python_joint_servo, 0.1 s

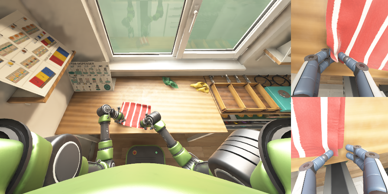R joints -35 -14 113 -156 80 -54, 319 -20 800, 1 -16 -99, -1 -99 16, 30, tips 0 -24 145, 12 23 147, -12 24 146. L joints 12 -13 111 -139 104 -94, 369 209 805, 0 -1 -100, -1 -100 1, 2, tips 0 5 147, 12 -16 147, -12 -13 148. Torso joints 648. Base. Head 0 58. Camera 100 0 1640, 53 0 -85, 0 -100 0
right.servo_j([-0.617, -0.245, 1.969, -2.714, 1.402, -0.951])
right.gripper.move(0.030)
right.move_thumb(0.000, -0.024, 0.145)
right.move_index(0.012, 0.023, 0.147)
right.move_middle(-0.012, 0.024, 0.146)
left.servo_j([0.206, -0.230, 1.944, -2.431, 1.818, -1.641])
left.gripper.move(0.002)
left.move_thumb(0.000, 0.005, 0.147)
left.move_index(0.012, -0.016, 0.147)
left.move_middle(-0.012, -0.013, 0.148)
torso.move(0.648)
base.move(0.000, 0.000, 0.000)
head.move(-0.001, 1.013)

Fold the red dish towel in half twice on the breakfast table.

right.servo_j([-0.620, -0.243, 1.958, -2.721, 1.401, -0.948])
right.gripper.move(0.036)
right.move_thumb(0.000, -0.029, 0.146)
left.servo_j([0.212, -0.226, 1.941, -2.434, 1.823, -1.644])
left.gripper.move(0.000)
left.move_thumb(0.000, -0.001, 0.144)
left.move_index(0.012, -0.011, 0.146)
left.move_middle(-0.012, -0.008, 0.146)
